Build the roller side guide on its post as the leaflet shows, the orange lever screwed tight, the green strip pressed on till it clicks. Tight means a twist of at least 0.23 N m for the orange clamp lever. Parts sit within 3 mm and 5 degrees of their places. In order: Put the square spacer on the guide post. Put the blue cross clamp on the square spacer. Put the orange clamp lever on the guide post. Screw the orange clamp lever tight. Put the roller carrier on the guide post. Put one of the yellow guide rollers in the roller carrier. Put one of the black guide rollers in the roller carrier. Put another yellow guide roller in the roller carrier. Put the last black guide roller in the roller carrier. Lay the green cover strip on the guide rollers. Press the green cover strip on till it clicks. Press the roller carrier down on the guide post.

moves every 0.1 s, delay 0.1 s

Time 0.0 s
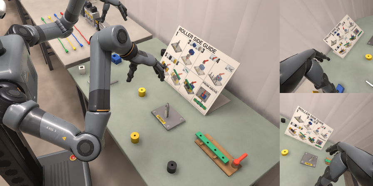C544 R505645419500600500596500529096t517487622i529606624m506607625r482607621e459663355 L468641528500600500404500471096t517513622i529394623m506393625r482393621e393663545

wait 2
Rr501490501
Rr504458495
Rr505437468
Rr503450449
Rr501478455
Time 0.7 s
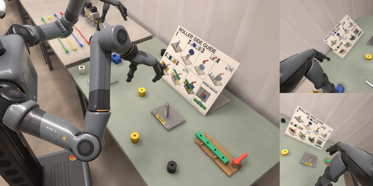C544 R505645419500600500596500529096t517487622i529606624m506607625r486562613e459663355 L468641528500600500404500471096t517513622i529394623m506393625r482393621e393663545

hold
Rr500500492
hold
R491505510500496500500t500503501i500499500m500499500e499498495
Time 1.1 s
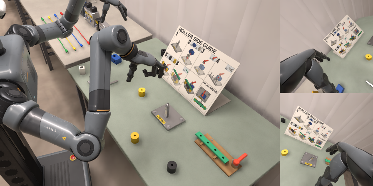C544 R505645419500600500596500529096t517487622i529606624m506607625r487540568e459663355 L468641528500600500404500471096t517513622i529394623m506393625r482393621e393663545

R477514526500489500500t500510503i500495502m500495501r500500498e498493488
R467519537500485500500t500503501i500499500m500498500r500501500e498488484
R464521539500484500500t500511503i500494502m500493501r500500499e499485486
R464522539501484500500t500499500i500498501m500499500r500500501e500491495
